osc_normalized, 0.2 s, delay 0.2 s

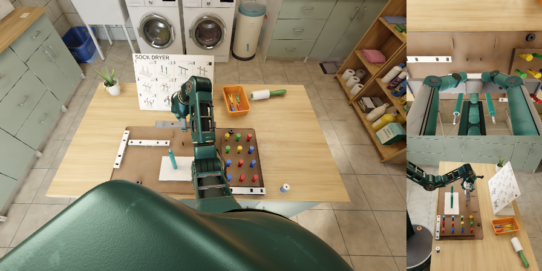R 379 432 1056, 1 1 -100, 21 -98 -1, 36, tips 0 -25 151, 21 12 151, -26 15 153. Base. Head 43 57. Camera 81 49 1683, 40 38 -83, 69 -73 0

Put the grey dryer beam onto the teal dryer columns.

[-0.209, -0.184, 0.001, 0.000, 0.000, 0.000, 0.71, 0.000, 0.000, 0.000, 0.000, 0.000, 0.000, 0.000, 0.000, 0.000, 0.000, 0.000, 0.000, 0.000, 0.000]
